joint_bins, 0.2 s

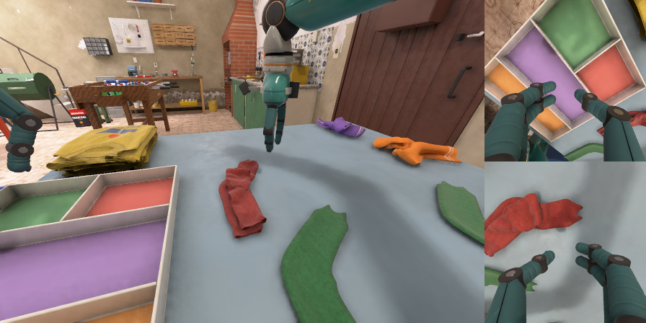R joints 93 48 -88 73 -82 76 -103, 560 -190 86, 0 0 -100, 83 -55 0, 31, tips 0 -25 146, 12 24 147, -12 24 147. L joints 120 66 -117 111 -71 61 15, 428 214 143, 0 0 -100, 75 -66 0, 27, tips 0 23 146, 12 -22 147, -12 -22 147. Torso joints 481. Base. Head -14 29. Camera 196 -23 243, 85 -22 -48, -25 -97 0

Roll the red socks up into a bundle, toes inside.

128 119 129 112 130 130 126 64 128 128 128 128 128 128 128 128 128 129 136 124 132 126 127 145 56 128 128 128 128 128 128 128 128 128 128 128 128 128 128 128
